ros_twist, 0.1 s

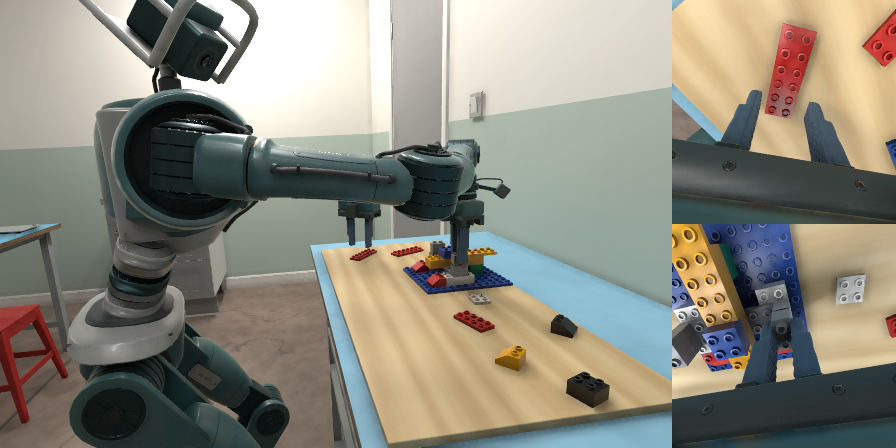R 559 -123 86, 0 0 -100, -20 -98 0, 15. L 460 175 57, 0 0 -100, 56 -83 0, 43. Base. Camera 56 -759 325, 33 92 -21, 94 -35 -5

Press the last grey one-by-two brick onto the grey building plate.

right_twist: {linear: {x: -0.008, y: -0.008, z: -0.005}, angular: {x: 0.00, y: 0.00, z: 0.00}}
right_gripper: {position: 0.000}
left_twist: {linear: {x: 0.000, y: 0.000, z: 0.000}, angular: {x: 0.00, y: 0.00, z: 0.00}}
left_gripper: {position: 0.043}
cmd_vel: {linear: {x: 0.000, y: 0.000}, angular: {z: 0.00}}
